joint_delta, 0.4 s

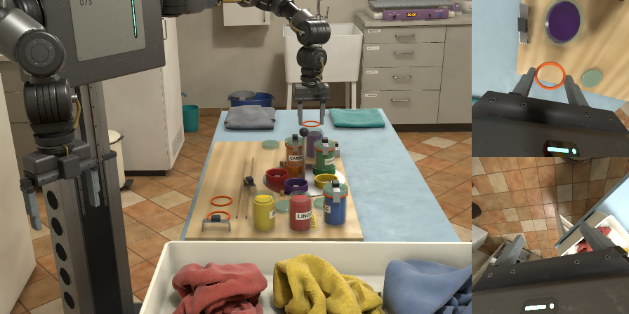R joints -59 139 30 105 -47 13 147, 499 -397 1068, 0 0 -100, 0 100 0, 110. L joints 86 85 -115 99 -61 -5 -125, 334 601 953, 1 0 -100, -75 -67 0, 58. Torso joints 885. Base. Camera 1371 -865 1522, -64 68 -36, 74 68 -4

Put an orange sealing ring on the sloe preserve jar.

R501499500501500499500500 L531440546541419499626492 B500500500
